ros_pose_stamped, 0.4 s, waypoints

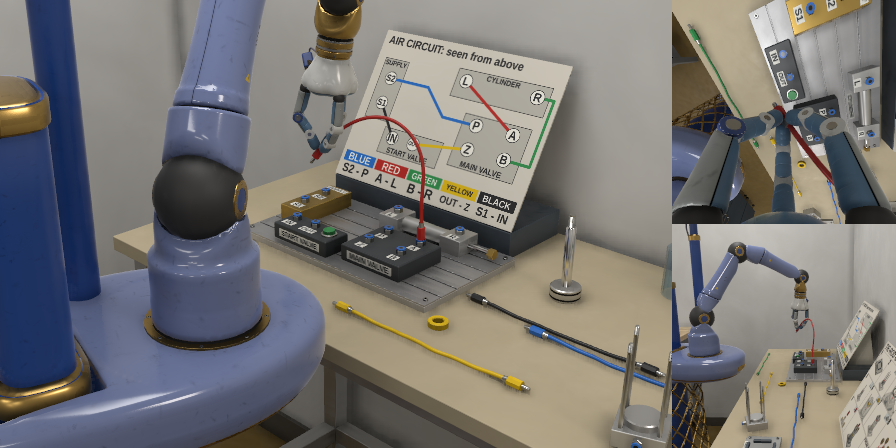R 404 331 205, -11 7 -99, 83 -54 -13, 6, tips 0 -10 146, 9 6 146, -10 5 146. Base. Camera -334 -1049 731, 44 80 -40, 87 -49 0
pose: {position: {x: 0.4044, y: 0.3311, z: 0.2046}, orientation: {x: -0.877, y: -0.476, z: 0.032, w: 0.055}}
gripper: {position: 0.0056}
thumb: {thumb_x: 0.0000, thumb_y: -0.0103, thumb_z: 0.1458}
index: {index_x: 0.0092, index_y: 0.0056, index_z: 0.1464}
middle: {middle_x: -0.0102, middle_y: 0.0046, middle_z: 0.1456}
base: {forward: 0.0000, left: 0.0000, turn_left: 0.000}

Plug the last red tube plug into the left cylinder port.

pose: {position: {x: 0.5094, y: 0.3477, z: 0.1775}, orientation: {x: -0.899, y: -0.422, z: -0.051, w: -0.109}}
gripper: {position: 0.0000}
thumb: {thumb_x: 0.0000, thumb_y: 0.0004, thumb_z: 0.1403}
index: {index_x: -0.0062, index_y: -0.0038, index_z: 0.1367}
middle: {middle_x: 0.0030, middle_y: -0.0017, middle_z: 0.1377}
